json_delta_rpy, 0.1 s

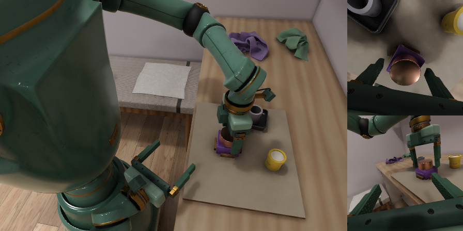R 304 -15 75, 53 84 0, 84 -53 0, 110. L 458 78 63, 0 0 -100, 20 -98 0, 88. Base. Camera 369 -338 601, -11 66 -74, 99 13 -4

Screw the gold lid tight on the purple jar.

{"left": {"position": {"x": -0.5, "y": 0.3, "z": 2.2}}}
